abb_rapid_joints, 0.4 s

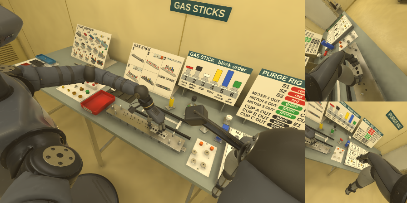R joints 50 122 -26 110 117 -71 4, 351 -492 1207, 0 0 -100, 100 0 0, 96, tips 15 -12 123, 21 106 124, 4 106 125, -13 107 122, -28 104 102. L joints 74 7 -85 81 75 -54 -3, 505 -150 887, 0 0 -100, -25 97 0, 33, tips 15 -22 124, 24 -70 125, 6 -70 125, -10 -42 56, -22 -42 51. Torso joints 677. Base. Camera 117 -455 1520, 56 49 -66, 71 -70 8
T_ROB_R: MoveAbsJ [49.8,122.2,-26.3,109.7,117.3,-70.6,3.8], vmax, fine, tool0;
T_ROB_R: g_MoveTo 96.0;
T_ROB_R: Set_thumb [14.9,-12.0,123.1];
T_ROB_R: Set_index [21.1,105.7,124.2];
T_ROB_R: Set_middle [3.9,106.3,125.3];
T_ROB_R: Set_ring [-12.6,106.7,121.6];
T_ROB_R: Set_little [-28.2,104.4,102.2];
T_ROB_L: MoveAbsJ [73.6,7.2,-84.9,81.4,75.0,-53.5,-2.5], vmax, fine, tool0;
T_ROB_L: g_MoveTo 33.3;
T_ROB_L: Set_thumb [15.2,-21.9,124.0];
T_ROB_L: Set_index [23.7,-69.9,125.2];
T_ROB_L: Set_middle [6.2,-70.4,124.8];
T_ROB_L: Set_ring [-10.5,-42.1,55.9];
T_ROB_L: Set_little [-22.1,-41.8,50.9];
Set_torso [677.1];
Set_base [0.0,0.0,0.0];

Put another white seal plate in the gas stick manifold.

T_ROB_L: MoveAbsJ [72.8,7.2,-85.1,81.1,74.5,-52.8,-2.6], vmax, fine, tool0;
T_ROB_L: g_MoveTo 18.7;
T_ROB_L: Set_thumb [16.2,-35.6,121.0];
T_ROB_L: Set_index [22.8,-62.3,123.5];
T_ROB_L: Set_middle [6.0,-64.5,123.0];
T_ROB_L: Set_ring [-10.7,-42.3,55.7];
T_ROB_L: Set_little [-21.5,-41.4,51.3];
